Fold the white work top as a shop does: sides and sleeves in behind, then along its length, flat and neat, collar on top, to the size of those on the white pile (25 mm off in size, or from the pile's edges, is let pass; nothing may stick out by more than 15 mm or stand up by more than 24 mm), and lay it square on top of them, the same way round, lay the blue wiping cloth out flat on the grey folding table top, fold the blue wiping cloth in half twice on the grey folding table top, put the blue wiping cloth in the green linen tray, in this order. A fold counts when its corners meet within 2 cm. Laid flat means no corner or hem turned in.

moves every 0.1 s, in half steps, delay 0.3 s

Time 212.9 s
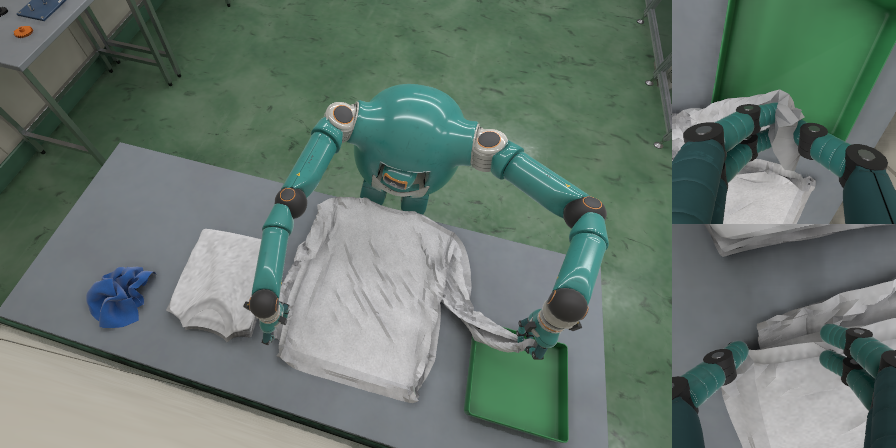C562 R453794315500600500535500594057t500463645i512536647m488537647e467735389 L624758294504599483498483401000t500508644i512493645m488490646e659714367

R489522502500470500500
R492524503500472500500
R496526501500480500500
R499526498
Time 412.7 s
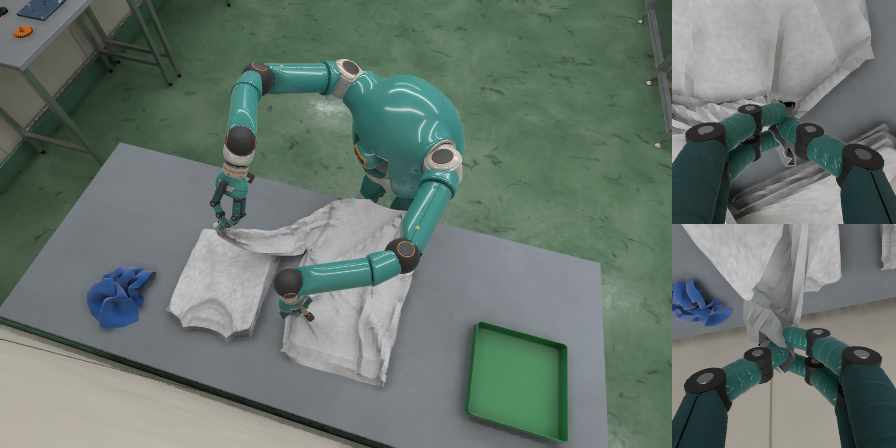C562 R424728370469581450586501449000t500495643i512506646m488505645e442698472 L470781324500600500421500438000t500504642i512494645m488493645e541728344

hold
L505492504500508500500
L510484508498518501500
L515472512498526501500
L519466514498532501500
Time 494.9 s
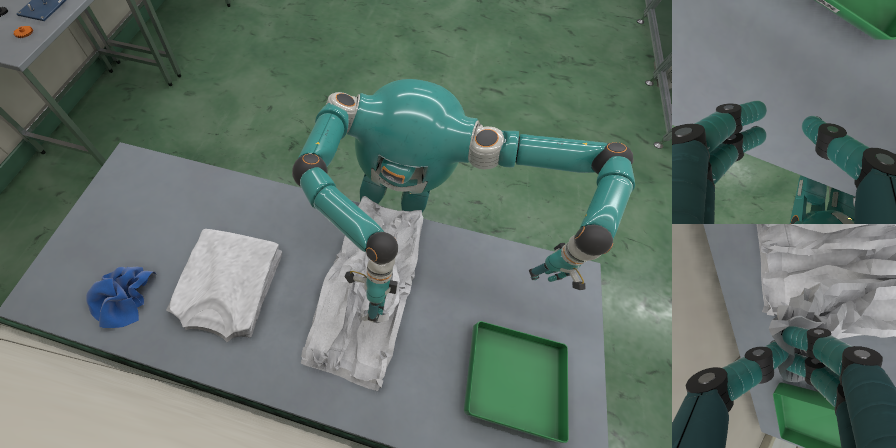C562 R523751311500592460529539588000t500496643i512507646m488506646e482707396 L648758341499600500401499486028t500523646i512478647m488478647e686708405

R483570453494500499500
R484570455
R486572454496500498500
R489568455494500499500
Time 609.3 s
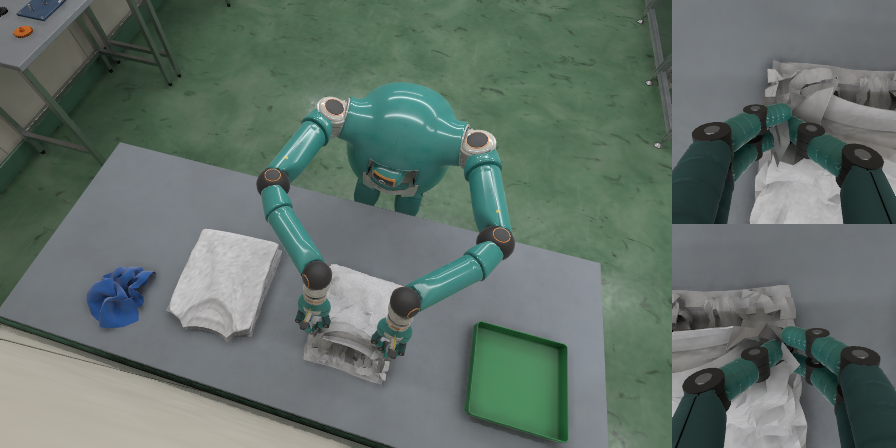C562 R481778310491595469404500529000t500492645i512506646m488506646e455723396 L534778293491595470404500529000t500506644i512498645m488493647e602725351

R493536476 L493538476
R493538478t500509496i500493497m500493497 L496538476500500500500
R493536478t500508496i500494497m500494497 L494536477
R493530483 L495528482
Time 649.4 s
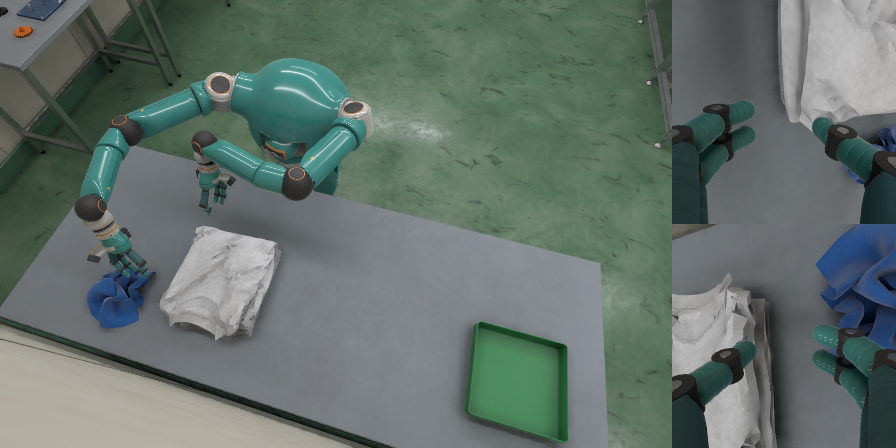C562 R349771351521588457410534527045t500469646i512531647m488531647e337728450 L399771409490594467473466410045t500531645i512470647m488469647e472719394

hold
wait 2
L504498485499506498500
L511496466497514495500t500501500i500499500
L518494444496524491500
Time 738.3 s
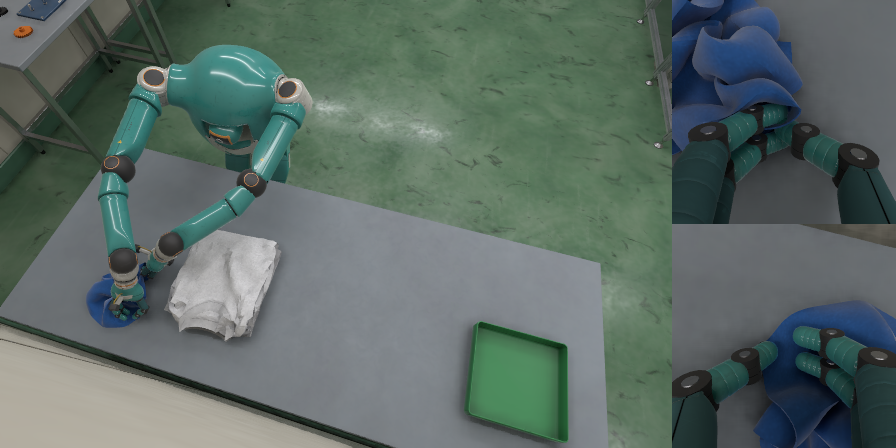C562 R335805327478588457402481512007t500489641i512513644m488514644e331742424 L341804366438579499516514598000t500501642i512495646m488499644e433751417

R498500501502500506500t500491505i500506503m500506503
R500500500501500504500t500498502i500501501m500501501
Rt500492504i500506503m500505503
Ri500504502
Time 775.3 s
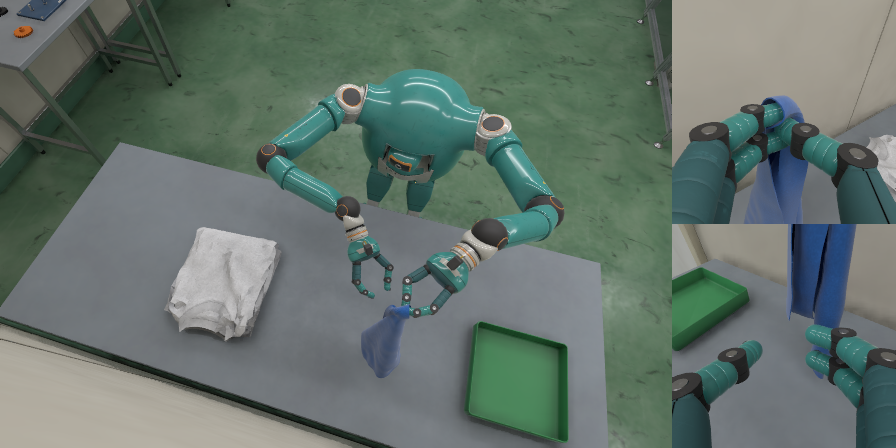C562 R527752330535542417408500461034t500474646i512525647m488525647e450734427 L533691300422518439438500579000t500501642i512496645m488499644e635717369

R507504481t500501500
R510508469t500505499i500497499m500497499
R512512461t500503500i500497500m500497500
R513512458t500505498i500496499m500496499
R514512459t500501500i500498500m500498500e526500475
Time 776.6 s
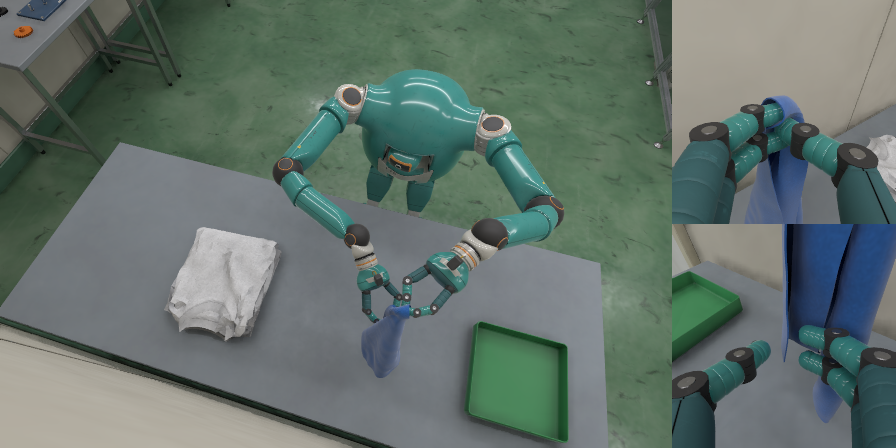C562 R534758310536542417408500461022t500481645i512519646m488519646e464737416 L534691300423518439438500579000t500501642i512496645m488499644e635717369

hold
R500500500
hold
hold
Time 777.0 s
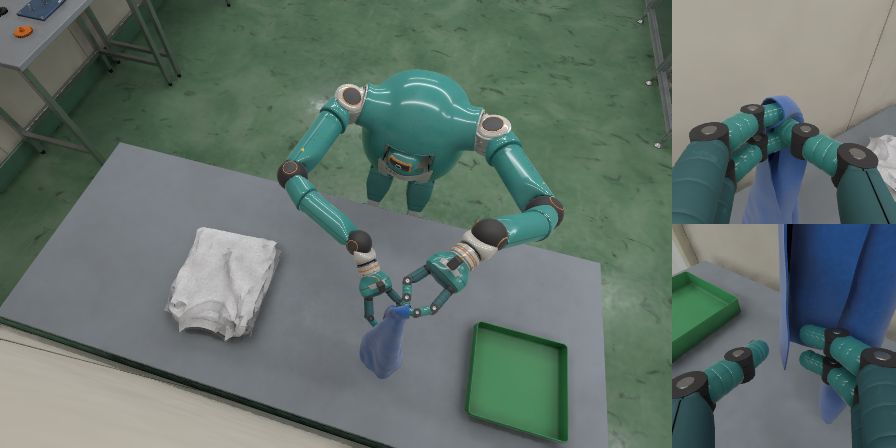C562 R535760308535542417408500461024t500479645i512520647m488520647e467737414 L533691300422518439438500579000t500501642i512496645m488499644e635717369

hold
hold
hold
hold
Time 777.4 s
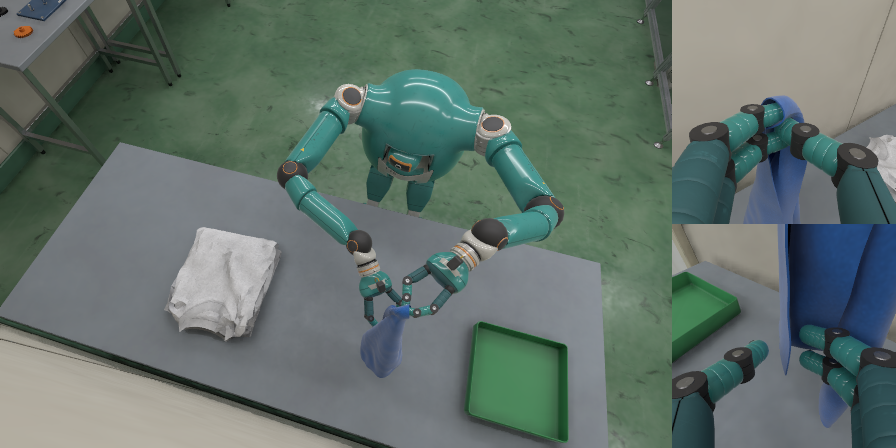C562 R535760308535542417408500461024t500479645i512520647m488520647e467737414 L533691300422518439438500579000t500501642i512496645m488499644e635717369

hold
hold
hold
hold
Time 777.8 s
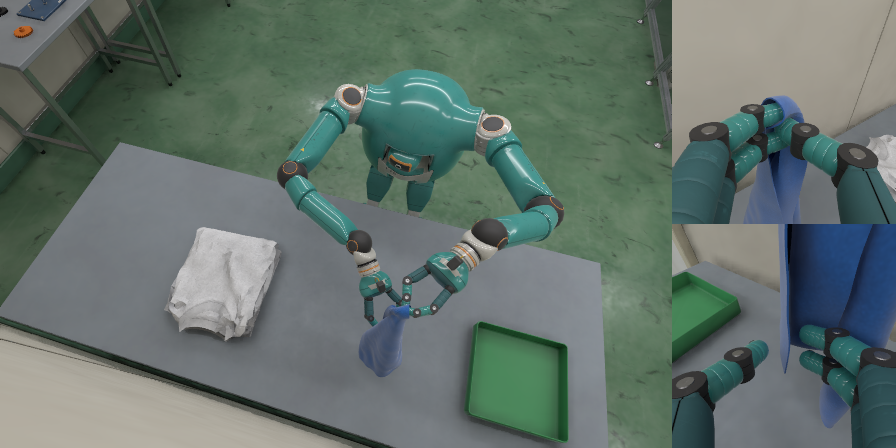C562 R535760308535542417408500461024t500479645i512520647m488520647e467737414 L533691300422518439438500579000t500501642i512496645m488499644e635717369

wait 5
Rt500501500i500499500m500499500
R503502498t500502499i500498499m500498499
R504502495t500507498i500494498m500494498
R504502495t500501500i500499500m500499500
R502502496t500504499i500496499m500496499
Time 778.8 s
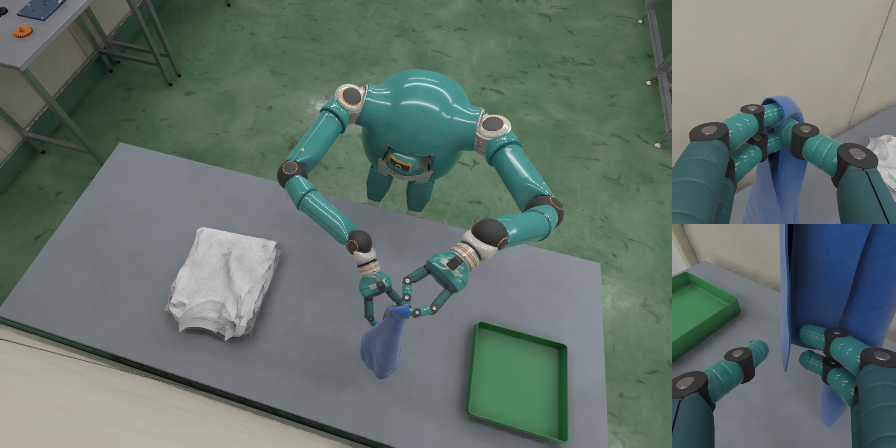C562 R535760308535542417408500461023t500479645i512520647m488520647e467737414 L533691300422518439438500579000t500501642i512496645m488499644e635717369

Rt500500501i500499501m500499501
Rt500503500i500498500m500498500
Rt500508497i500494498m500494498
R502500499t500499500i500501500m500501500
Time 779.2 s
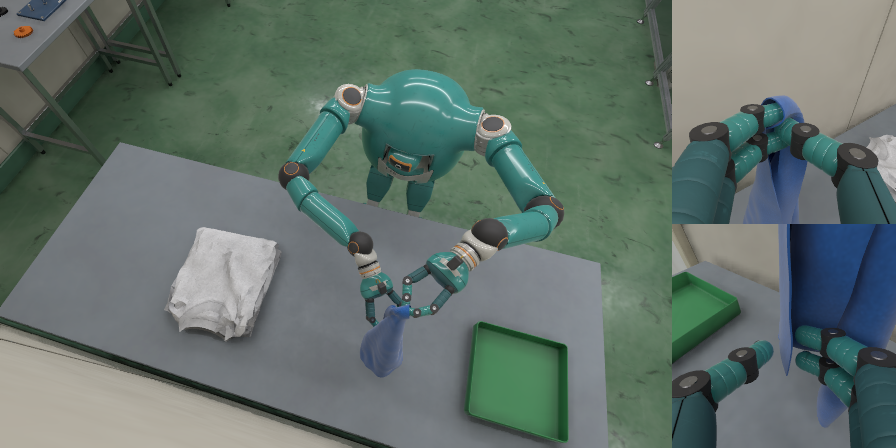C562 R535760307535542417408500461015t500483644i512516646m488516646e468738413 L534691300422518439438500579000t500501642i512496645m488499644e635717369

Rt500503499i500497499m500497499
Rt500498503i500500502m500500502
R500500500t500501500i500499500m500499500
Rt500508497i500494498m500494498
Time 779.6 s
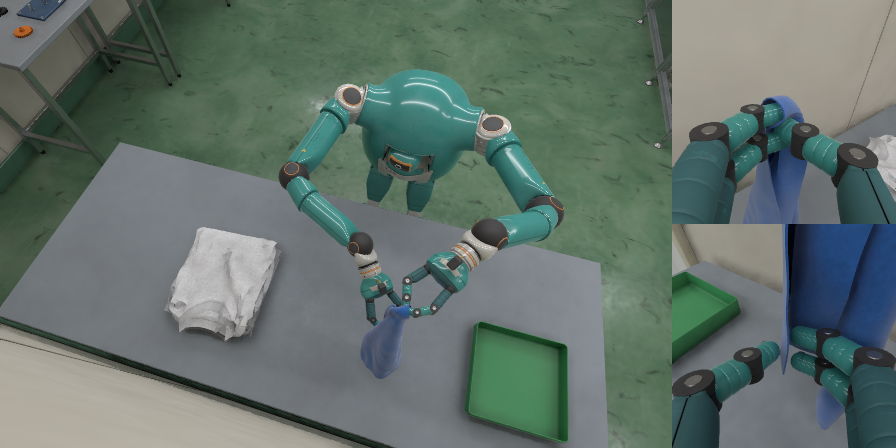C562 R536760306535542417408500461010t500487644i512514645m488513645e468738413 L533691300422518439438500579000t500501642i512496645m488499644e635717369

Rt500501500i500499500m500499500
Rt500503499i500497499m500497499
Rt500496502i500503501m500503501
Rt500504499i500497499m500497499
Rt500510496i500492498m500492498
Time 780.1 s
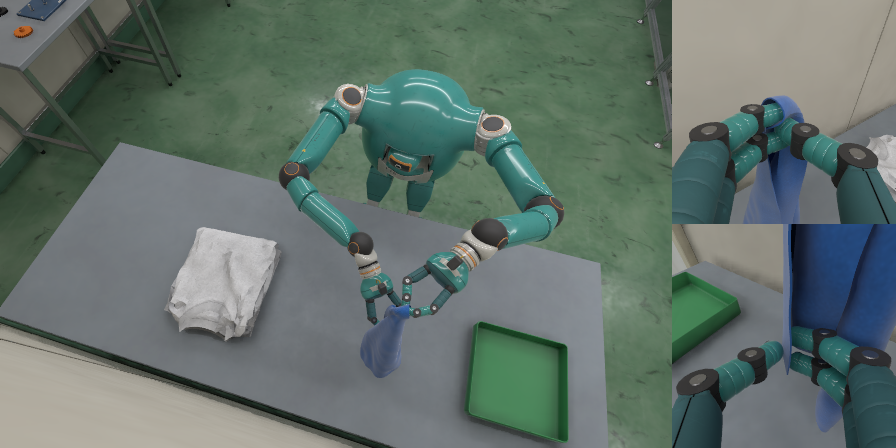C562 R536760306535542417408500461002t500491643i512510645m488510645e468738413 L533691300422518439438500579000t500501642i512496645m488499644e635717369

Rt500513494i500490496m500490496
Rt500499503i500499502m500499502
Rt500494503i500504502m500504502
Rt500502500i500498500m500498500
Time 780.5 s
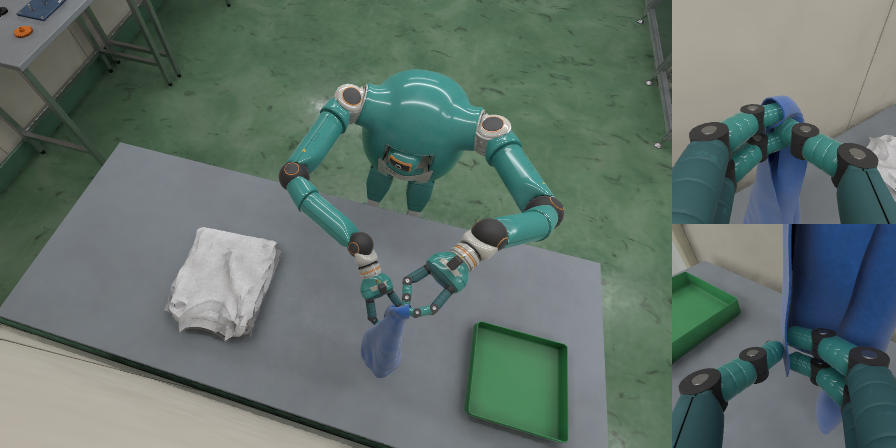C562 R536760306535542417408500461000t500494643i512508645m488508645e468738413 L533691300422518439438500579000t500501642i512496645m488499644e635717369

Rt500511494i500491496m500491496
Rt500516492i500488495m500487495
hold
Rt500513494
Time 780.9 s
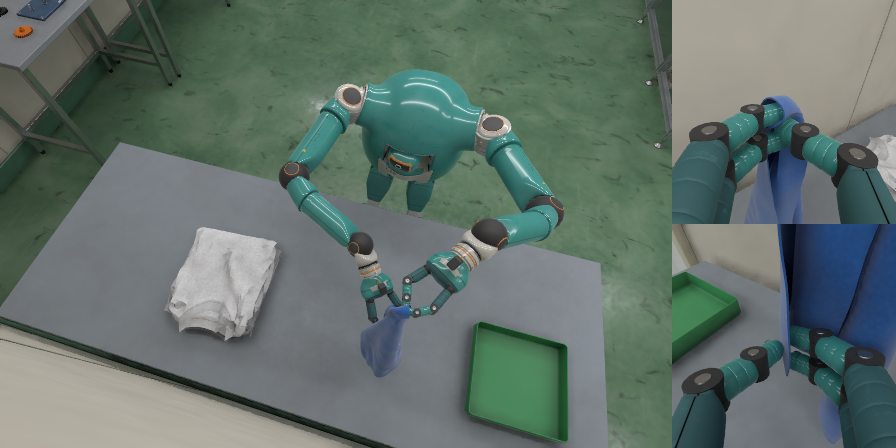C562 R536760306535542417408500461000t500492645i512508646m488509646e468738413 L533691300422518439438500579000t500501642i512496645m488499644e635717369

hold
hold
Rt500513493i500490495
hold
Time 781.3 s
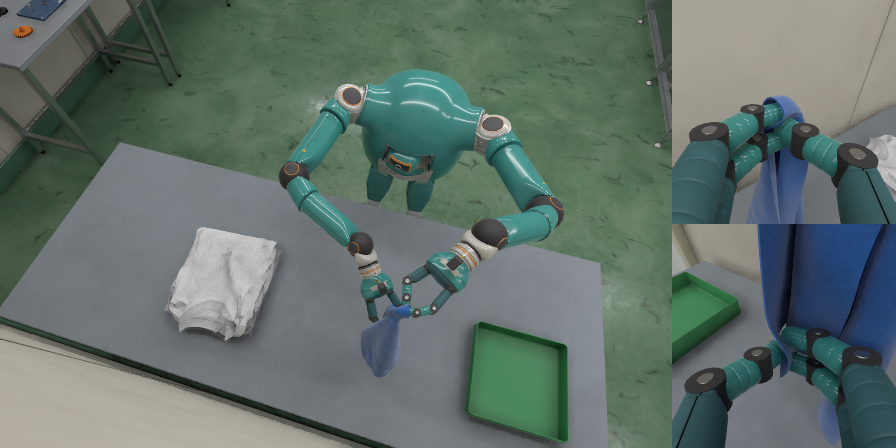C562 R536760306535542417408500461000t500495644i512506645m488506645e468738413 L533691300422518439438500579000t500501642i512496645m488499644e635717369

hold
hold
hold
R502502499
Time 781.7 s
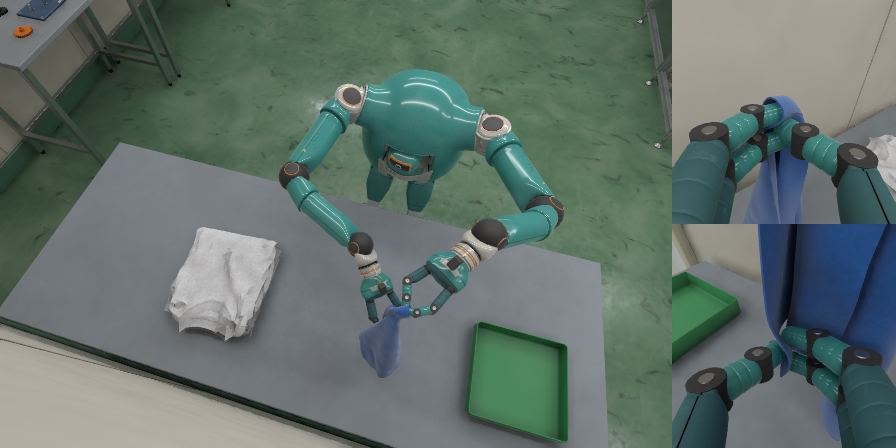C562 R536760306535542417408500461000t500495644i512506645m488507646e468738413 L533691300422518439438500579000t500501642i512496645m488499644e635717369

hold
hold
hold
hold
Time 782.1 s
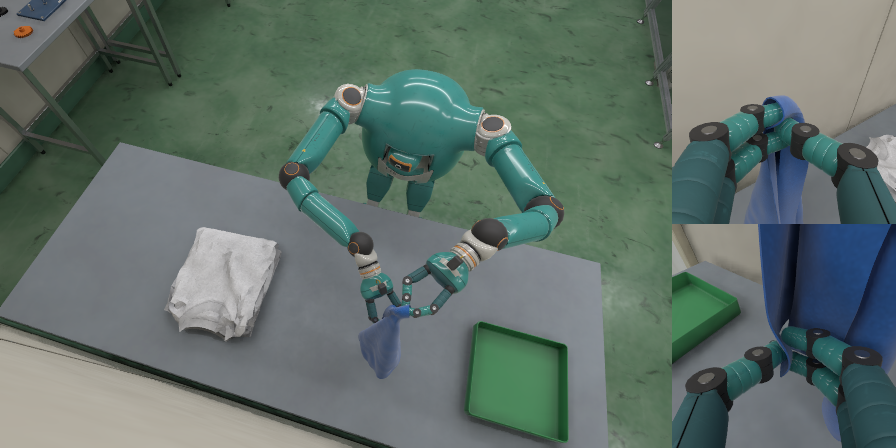C562 R536760306535542417408500461000t500495644i512506645m488507646e468738413 L533691300422518439438500579000t500501642i512496645m488499644e635717369

hold
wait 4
R488496503501498504500 L503500498499502496500
R473492506501496509500 L508502497497504488500
R456486510501492516500 L512504499494506480500
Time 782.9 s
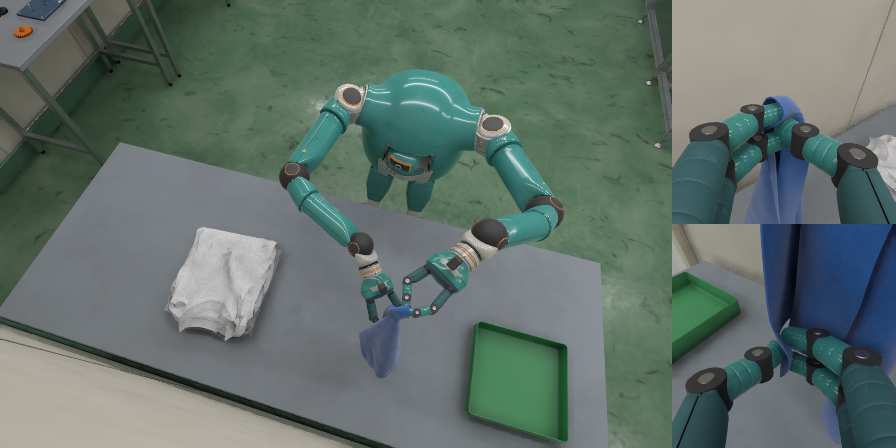C562 R536760306535542417408500461000t500495644i512506645m488507646e468738413 L533691300422518439438500579000t500501642i512496645m488499644e635717369

R447482514503490522500i500490496 L516508499493508476500
R442480515504492524500 L519508497492508474500
R444482514504492524500 L518510495492508474500
R444482514504490524500 L518510495492508474500t500490495
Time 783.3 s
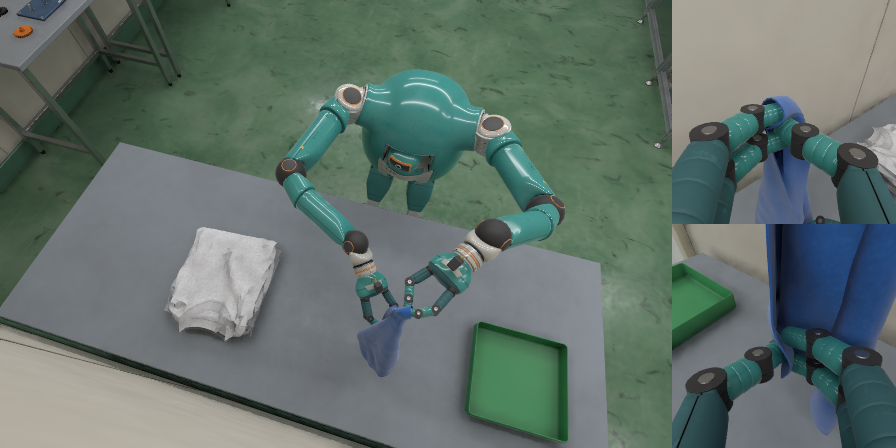C562 R531759308535545418409494458000t500495644i512506645m488507646e465734415 L535692300423523441441507580000t500501642i512496645m488499644e635716369

R444480514503490522500 L516512494492508474500
R447476514501490523500m500489495 L514512495491510472500i500511495
R448472513502490525500e486464519 L512514497493510471500
R449466510505490525500 L513516498493508471500
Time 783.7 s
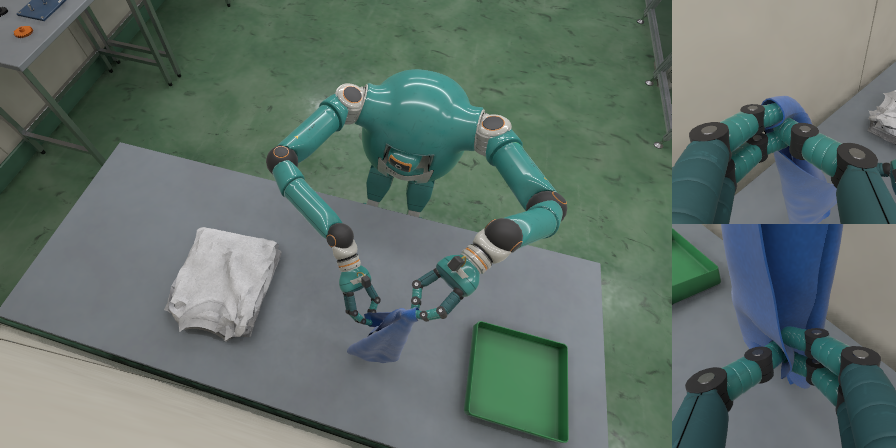C562 R518755311532553421415479452000t500495644i512505645m488506646e459726419 L539694299425534444449522583000t500501642i512496645m488499644e634713370

R449464510505490525500 L513518498491508472500
R452468511504490524500 L512524497493508471500m500508497
R452464511502490525500 L511518498491508472500
R453460510502490525500 L511520498491508472500
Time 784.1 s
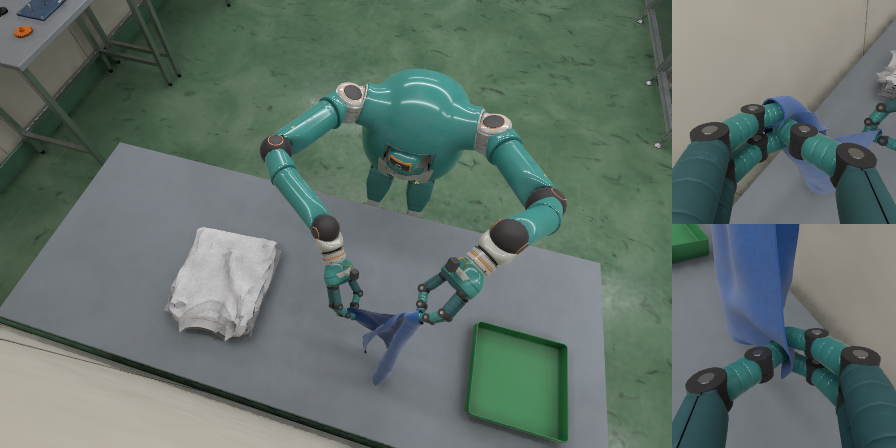C562 R507749313527559424424466445000t500495644i512505645m488506646e456719424 L542697298429546447461537584000t500500642i512496646m488499644e632709371

R460460508504490524500 L512524499491510472500t500490495m500508496
R466454506503490527500 L513526498493510471500i500511495
R470452506503490527500 L512528497492508470500
R476444504503490527500 L509530499492508470500i500512494
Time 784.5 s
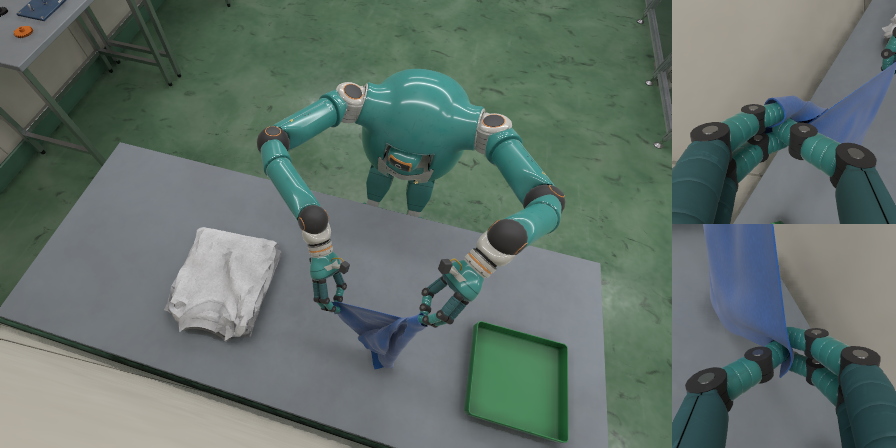C562 R497742316522566428436454439000t500495644i512505645m488506646e455714426 L544702298437557448475549583000t500500642i512496646m488499644e630707371

R479440502503490527500 L508534502492510470500
R479440502503490527500 L510534501492510470500
R479444502503490527500 L508534502492510470500
R484454501503492522500 L506526501492508477500
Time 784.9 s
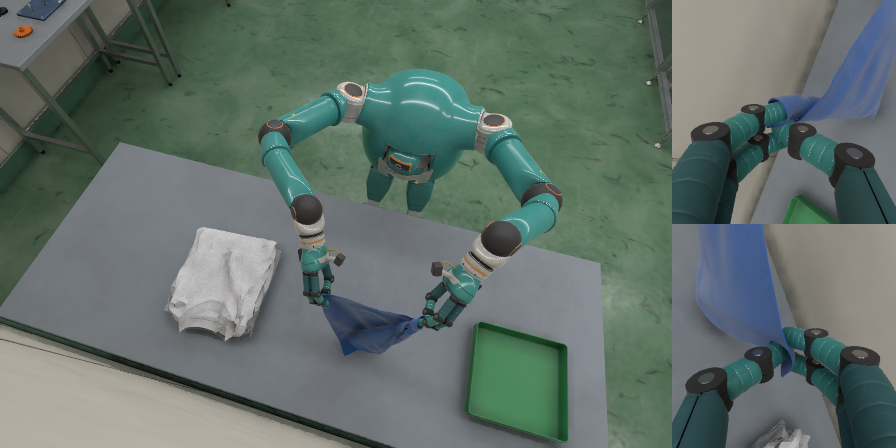C562 R490731317514571431451444433000t500495644i512505645m488506645e457707426 L547709297447567448493558581000t500499642i512496646m488499644e628706371

R488468501501494516500 L503520501493504483500m500508496
R493482500 L504510499498502489500
L500502500
hold
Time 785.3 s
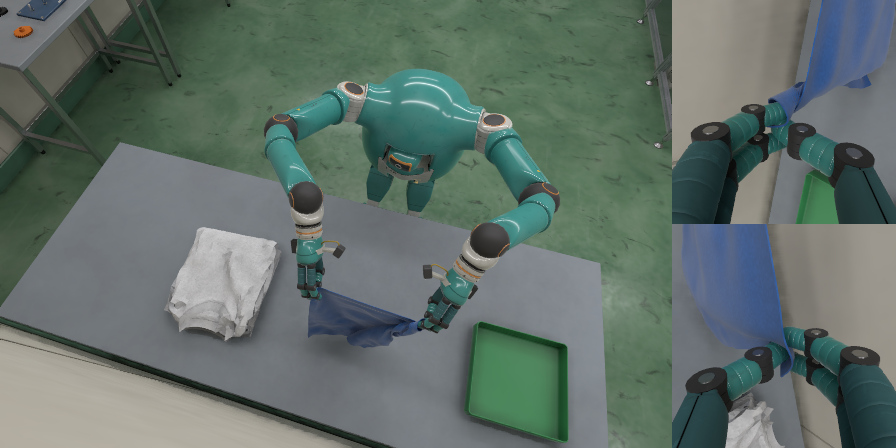C562 R485719317506574433467438429000t500495644i512505645m488506645e462701424 L549716298457573447511562577000t500499642i512496646m488499644e626705371

hold
hold
hold
R500500500
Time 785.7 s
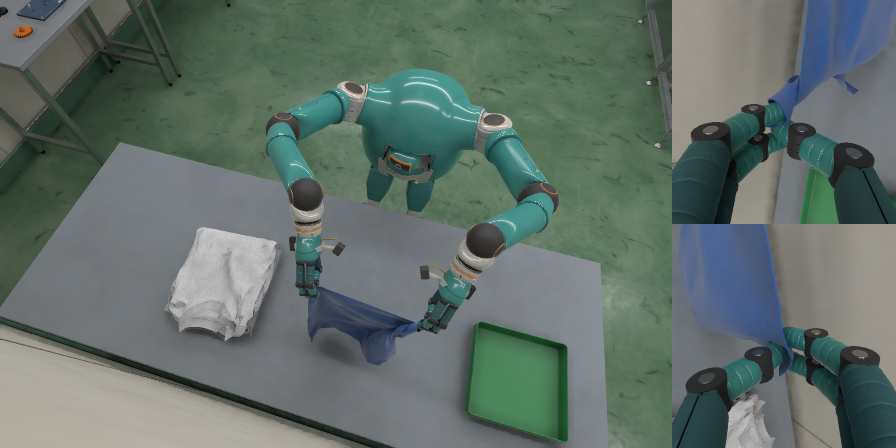C562 R484717317504574433470437428000t500495644i512505645m488506645e463700424 L549717298460575447515563577000t500499642i512496646m488499644e626705371

hold
hold
hold
hold
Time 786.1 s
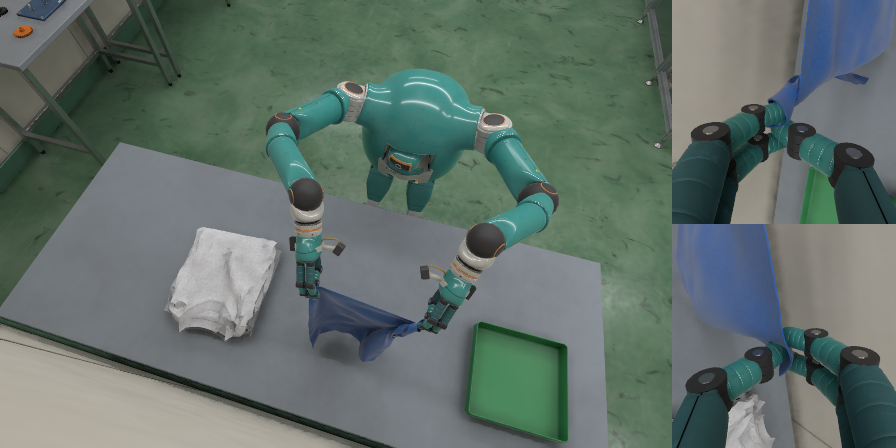C562 R484717317504574433470437428000t500495644i512505645m488506645e463700424 L549717297460575447515563577000t500499642i512496646m488499644e626705371

hold
hold
hold
hold
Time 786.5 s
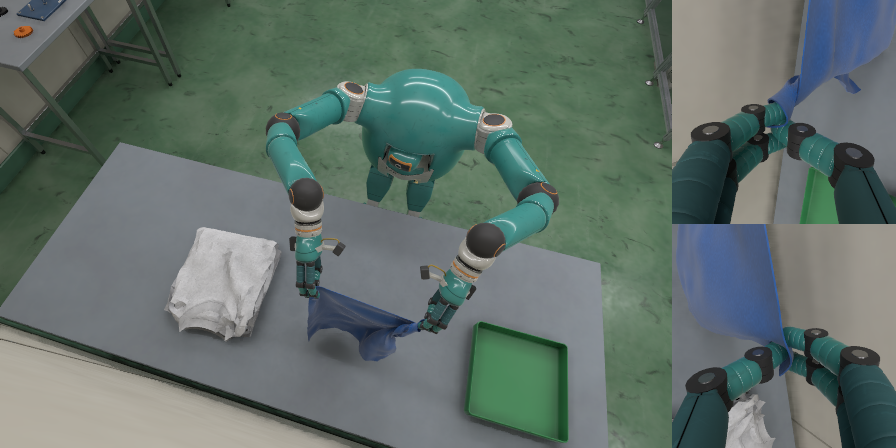C562 R485717317504574433470437428000t500495644i512505645m488506645e463700424 L549717297460575447515563577000t500499642i512496646m488499644e626705371

hold
hold
hold
hold
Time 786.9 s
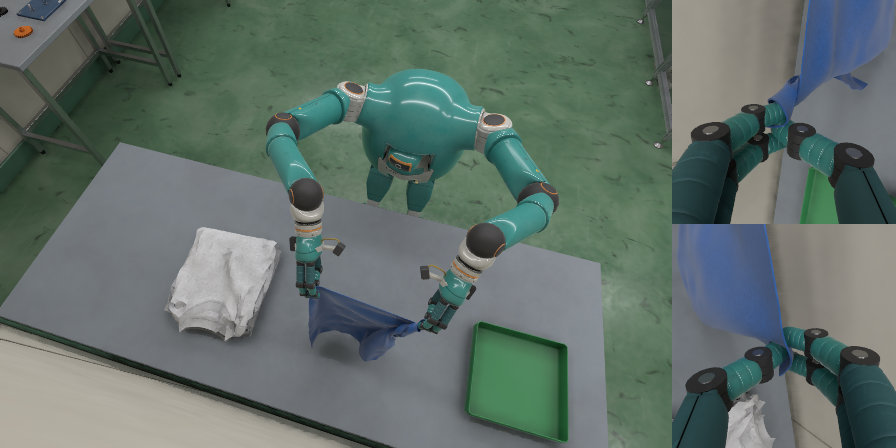C562 R485717317504574433469437428000t500495644i512505645m488506645e463700424 L549717297460575447515563577000t500499642i512496646m488499644e626705371

hold
hold
hold
hold
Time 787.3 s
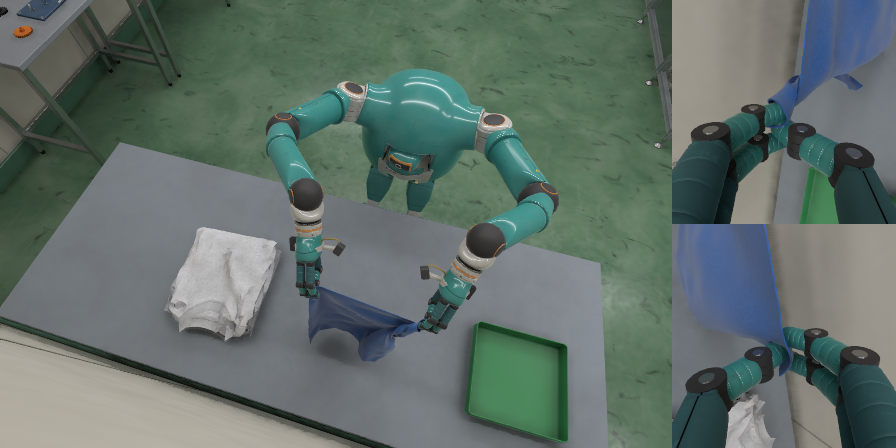C562 R485717317504574433470437428000t500495644i512505645m488506645e463700424 L549717297460575447515563577000t500499642i512496646m488499644e626705371

hold
hold
hold
hold
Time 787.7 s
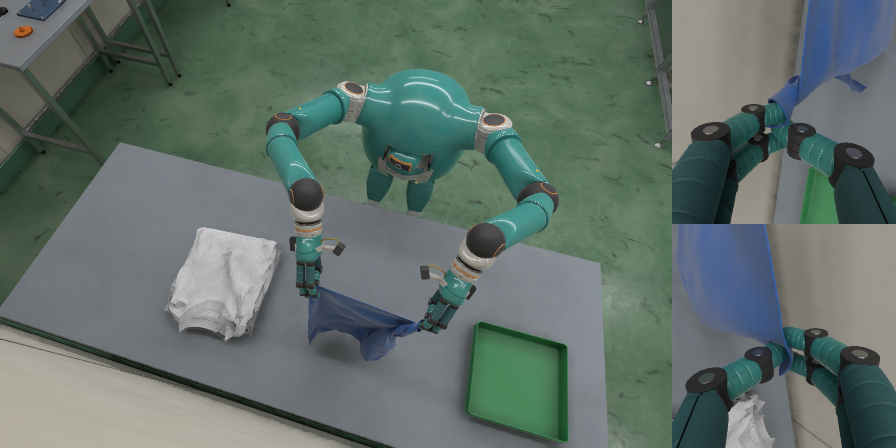C562 R485717317504574433470437428000t500495644i512505645m488506645e463700424 L549717297460575447515563577000t500499642i512496646m488499644e626705371

hold
hold
hold
hold
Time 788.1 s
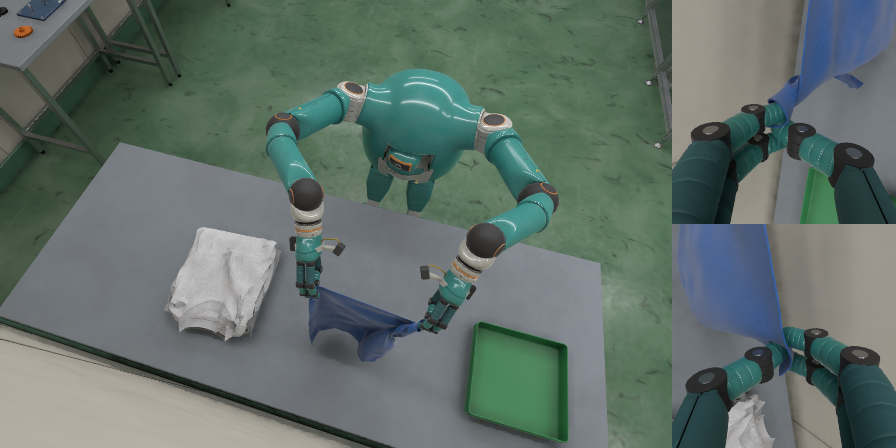C562 R485717317504574433469437428000t500495644i512505645m488506645e463700424 L549717297460575447515563577000t500499642i512496646m488499644e626705371

hold
hold
hold
hold
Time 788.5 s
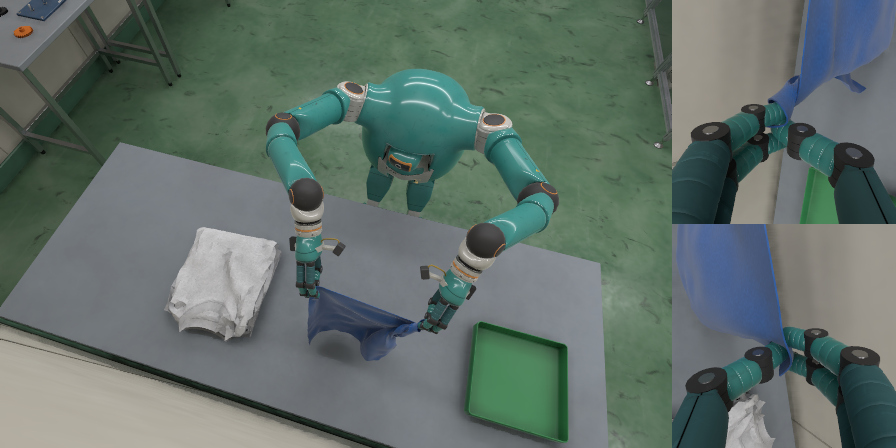C562 R485717317504574433469437428000t500495644i512505645m488506645e463700424 L549717297460575447515563577000t500499642i512496646m488499644e626705371

hold
hold
hold
hold
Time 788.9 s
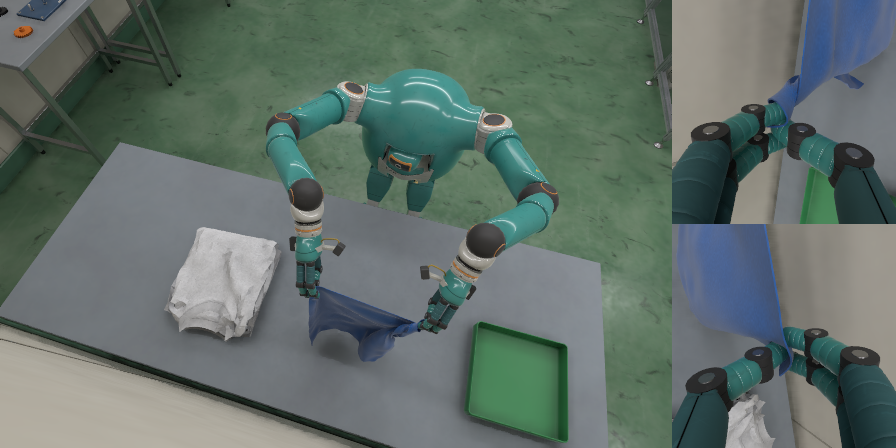C562 R485717317504574433469437428000t500495644i512505645m488506645e463700424 L549717297460575447515563577000t500499642i512496646m488499644e626705371

hold
hold
hold
hold
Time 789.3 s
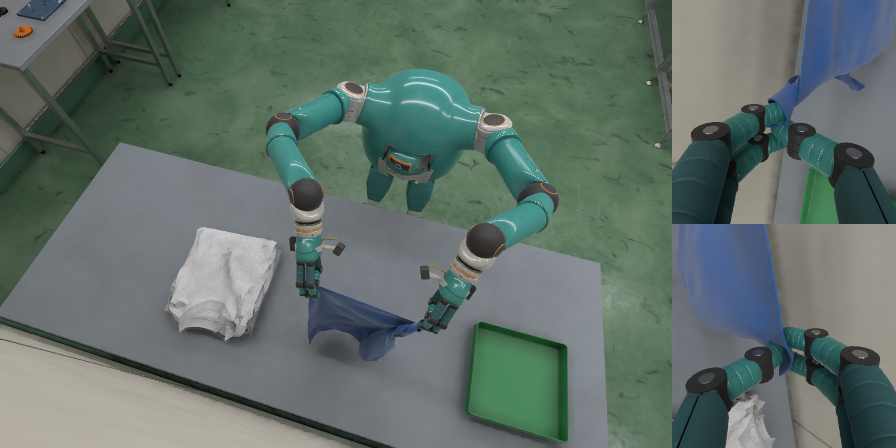C562 R485717317504574433469437428000t500495644i512505645m488506645e463700424 L549717297460575447515563577000t500499642i512496646m488499644e626705371

hold
hold
hold
hold
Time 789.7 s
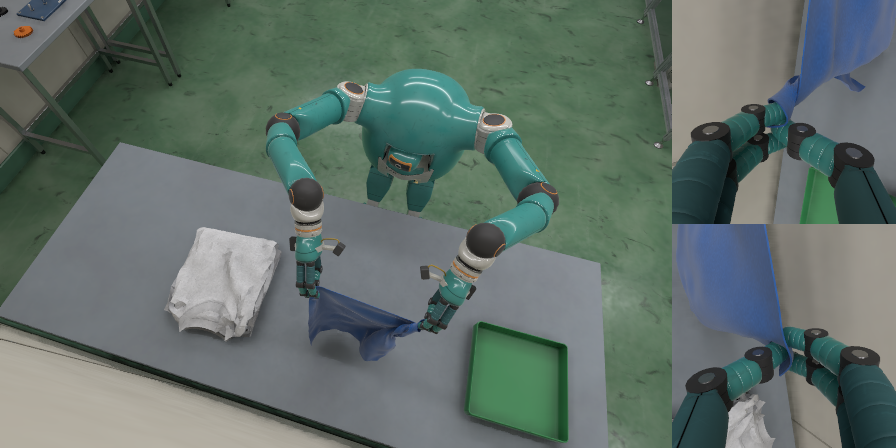C562 R485717317504574433469437428000t500495644i512505645m488506645e463700424 L549717297460575447515563577000t500499642i512496646m488499644e626705371

hold
hold
hold
hold
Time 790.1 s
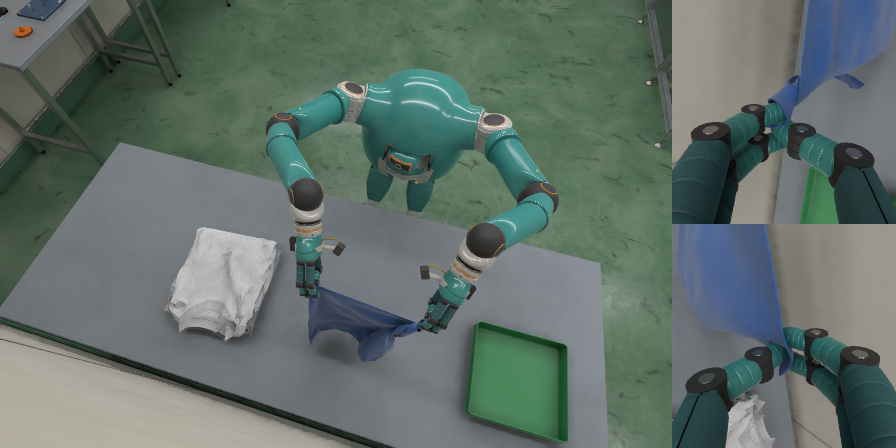C562 R485717317504574433469437428000t500495644i512505645m488506645e463700424 L549717297460575447515563577000t500499642i512496646m488499644e626705371

hold
hold
L497500502510496508500
L494498502518494517500
L493496500523492520500
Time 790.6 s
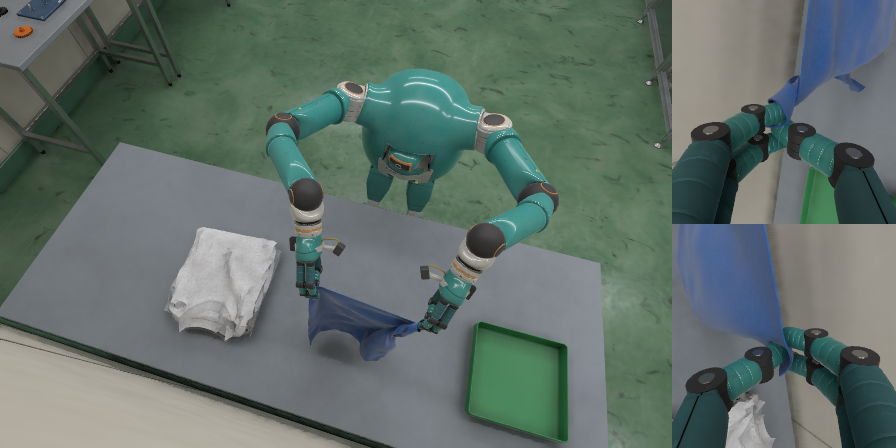C562 R485717317504574433469437428000t500495644i512505645m488506645e463700424 L549717297460575447515563577000t500499642i512496646m488499644e626705371

L493496500525492519500
L491496501525492519500
L491496501523492520500
L492496503523492520500
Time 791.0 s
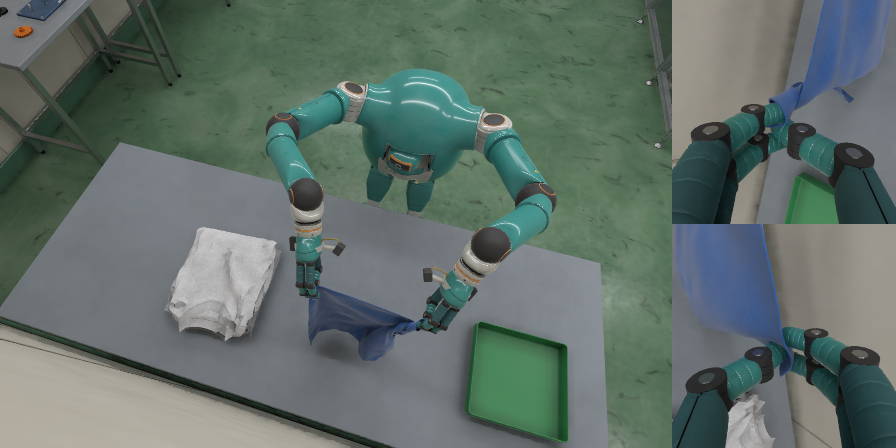C562 R484717317504574433469437428000t500495644i512505645m488506645e463700424 L548717298455576453506554584000t500499642i512495646m488499644e624706371

L494496502525492519500
L493496500525492519500
L491496501523494520500
L494496502523492520500
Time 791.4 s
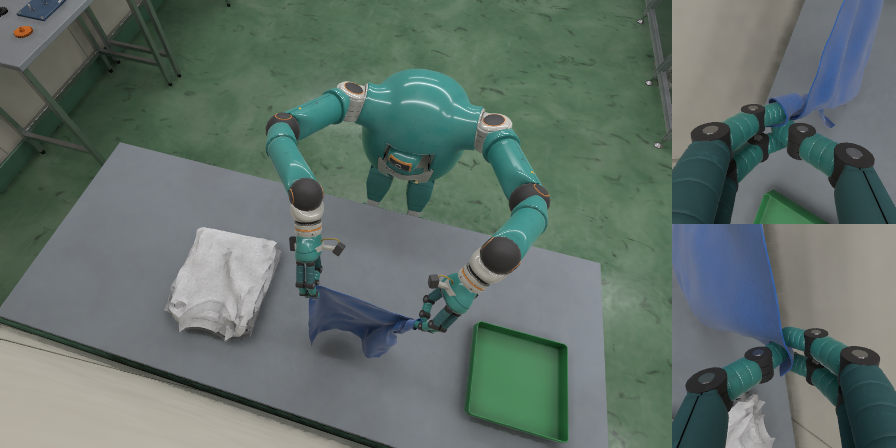C562 R484717317504574433469437428000t500495644i512505645m488506645e463700424 L546716298446576464493538592000t500499642i512495646m488499644e620706371

L496498501522492519500
L496498501515496512500
hold
hold
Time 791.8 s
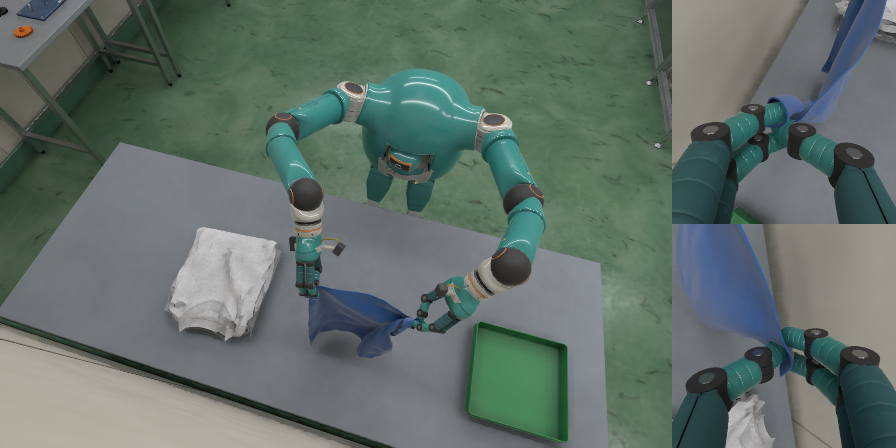C562 R484717317504574433469437428000t500495644i512505645m488506645e463700424 L545715299436573475484519597000t500499642i512495646m488499644e617706371

hold
hold
hold
hold
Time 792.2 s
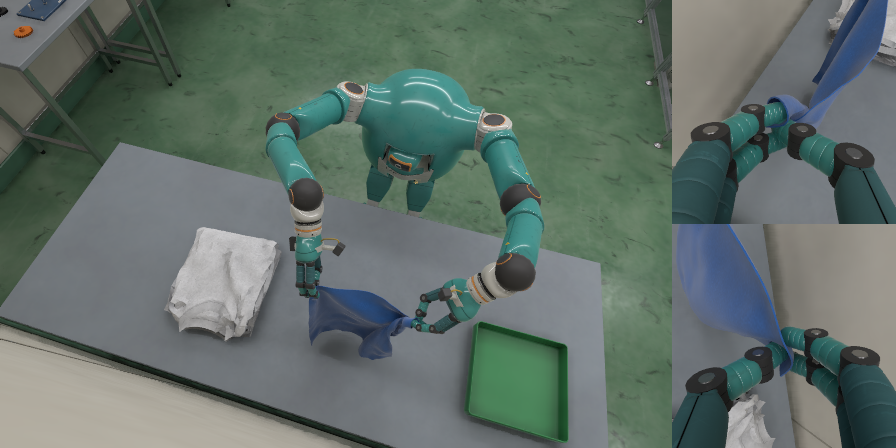C562 R484717317504574433469437428000t500495644i512505645m488506645e463700424 L544715299433571479481512598000t500499642i512495646m488499644e615706371

hold
hold
hold
hold
